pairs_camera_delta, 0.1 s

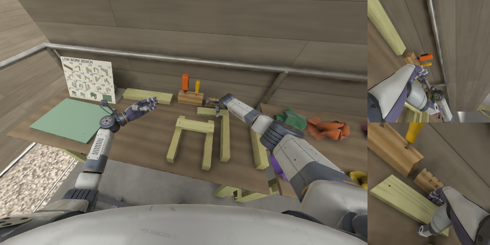R 240 -79 902, 0 62 79, 13 -78 61, 80, tips 15 -1 124, 21 94 125, 4 93 125, -13 95 122, -28 96 107. L -163 -98 628, 95 -21 -22, -8 54 -84, 86, tips 15 4 124, 21 -97 126, 4 -97 126, -12 -98 122, -28 -98 106. Base. Head 0 52. Camera 684, 0 -62 -79

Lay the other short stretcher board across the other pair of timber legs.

R: position x=+1 y=+3 z=+5 rotation rx=+0.1 ry=+0.0 rz=+0.0 grip=+1 thumb thumb_x=+0 thumb_y=+0 thumb_z=+0 index index_x=+0 index_y=+0 index_z=+0 middle middle_x=+0 middle_y=+1 middle_z=+0 ring ring_x=+0 ring_y=+0 ring_z=+0 little little_x=+0 little_y=+1 little_z=-1 | L: position x=+0 y=+0 z=+0 thumb thumb_x=+0 thumb_y=+0 thumb_z=+1 index index_x=+0 index_y=+0 index_z=+0 middle middle_x=+0 middle_y=+0 middle_z=+0 ring ring_x=+0 ring_y=+0 ring_z=+0 little little_x=+0 little_y=+0 little_z=+0 | base forward=+0 left=+0 turn_left=+0.0 | head pan=-0.1 tilt=+0.0
